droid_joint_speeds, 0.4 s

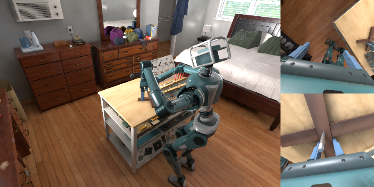R joints 81 22 -103 84 -97 73 19, 486 -82 23, 0 0 -100, 70 -71 0, 36. L joints 167 75 -132 112 -61 115 -121, 309 382 387, 0 0 -100, 39 -92 0, 110. Torso joints 377. Base. Camera -181 1126 978, 48 -68 -55, -81 -59 3

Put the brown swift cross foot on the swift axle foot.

[-0.01, -0.01, 0.00, -0.01, 0.00, 0.00, 0.00, 0.55, 0.00, 0.00, 0.00, 0.00, 0.00, 0.00, 0.00, 0.00, 0.000, 0.000, 0.000, 0.000]
